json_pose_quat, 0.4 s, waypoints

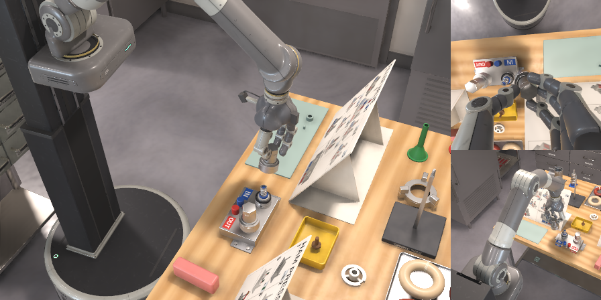R 660 -56 181, -5 -1 -100, 22 97 -2, 32, tips 0 -24 176, 30 11 175, 0 32 180, -30 11 176. Camera 958 -1055 1206, -28 65 -70, 93 36 -4
{"arm": {"position": [0.660, -0.056, 0.181], "rotation": [0.024, -0.111, -0.993, 0.009], "gripper": 0.032, "thumb": [0.000, -0.024, 0.176], "index": [0.030, 0.011, 0.175], "middle": [0.000, 0.032, 0.180], "ring": [-0.030, 0.011, 0.176]}}

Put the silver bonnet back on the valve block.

{"arm": {"position": [0.664, -0.095, 0.200], "rotation": [0.033, 0.250, -0.967, -0.021], "gripper": 0.017, "thumb": [0.000, -0.012, 0.172], "middle": [0.000, 0.009, 0.173], "ring": [-0.030, 0.012, 0.175]}}
